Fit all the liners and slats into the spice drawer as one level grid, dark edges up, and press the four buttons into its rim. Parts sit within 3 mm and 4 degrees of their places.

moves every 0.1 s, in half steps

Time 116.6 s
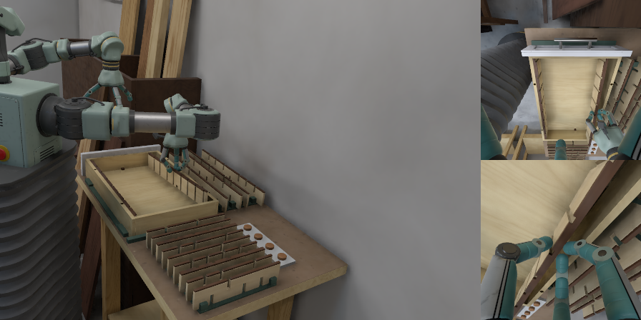C522 R455656609504600494582500557019t500477646i510509645m488509642e482591549 L386612638500600500543500590142t500609627i595445629m405445629e318568630

Rt500497500m491503504
Ri508503502m494502504
Ri503501501m496502502
Rm497501501
Rm498501501
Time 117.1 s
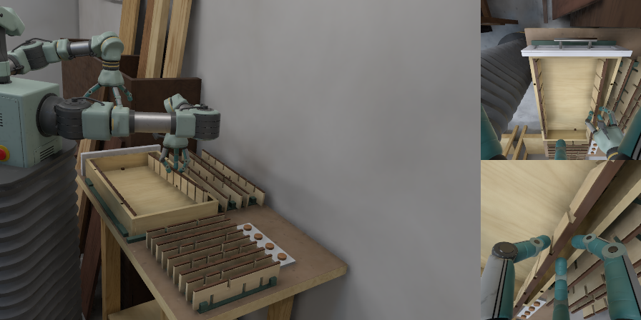C522 R455656609504600493582500557033t500475646i521513647m479512646e482591549 L386611638500600500543500590142t500609627i595445629m405445629e318568630

hold
hold
R496484499e499506504
R496470499
R500458492501500501500
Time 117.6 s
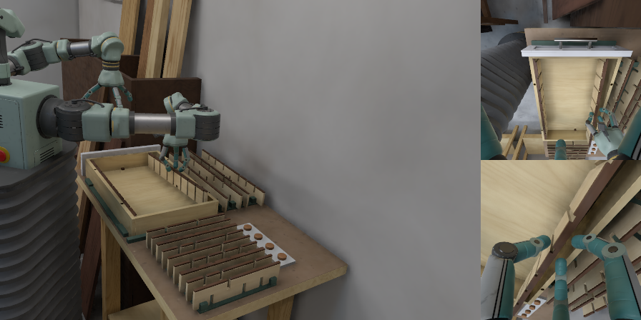C522 R455654609504600493582500557034t500475646i521513647m479513647e482591549 L386612638500600500543500590142t500609627i595445629m405445629e318568629

R508454483
R523466466
R532480450501500501500
R541488439
